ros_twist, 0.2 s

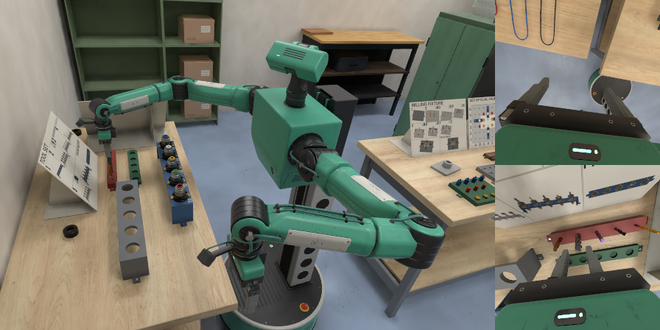R 727 -375 139, 0 0 -100, -2 -100 0, 34. L 437 548 306, 0 0 -100, 0 -100 0, 110. Base. Camera 640 980 960, -33 -76 -56, -94 34 9

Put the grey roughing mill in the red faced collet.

right_twist: {linear: {x: 0.003, y: -0.002, z: -0.019}, angular: {x: 0.00, y: 0.00, z: 0.00}}
right_gripper: {position: 0.034}
left_twist: {linear: {x: -0.003, y: -0.002, z: 0.002}, angular: {x: 0.00, y: 0.00, z: 0.00}}
left_gripper: {position: 0.110}
cmd_vel: {linear: {x: 0.000, y: 0.000}, angular: {z: 0.00}}
